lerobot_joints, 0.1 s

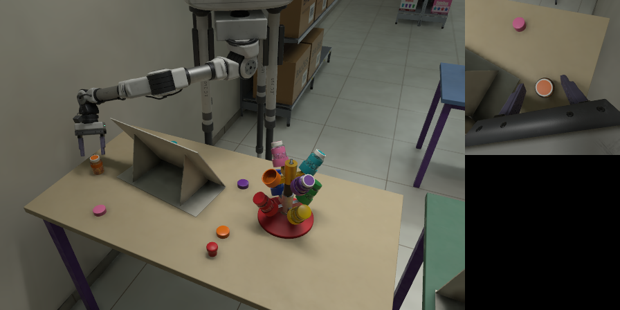R joints 55 95 113 66 105 90 56, 414 -629 103, 56 1 -83, 2 -100 0, 70. Torso joints 680. Base. Camera 1608 -149 926, -80 6 -59, 9 100 -2
{"j1.pos": 54.7, "j2.pos": 94.6, "j3.pos": 112.7, "j4.pos": 66.5, "j5.pos": 105.1, "j6.pos": 89.6, "j7.pos": 55.8, "grip.pos": 64, "t1.pos": 680.0, "forward.pos": 0.0, "left.pos": 0.0, "turn_left.pos": 0.0}

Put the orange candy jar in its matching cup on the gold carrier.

{"j1.pos": 55.4, "j2.pos": 92.0, "j3.pos": 114.1, "j4.pos": 64.8, "j5.pos": 106.6, "j6.pos": 87.5, "j7.pos": 55.2, "grip.pos": 64, "t1.pos": 680.0, "forward.pos": -0.1, "left.pos": 0.0, "turn_left.pos": 0.0}
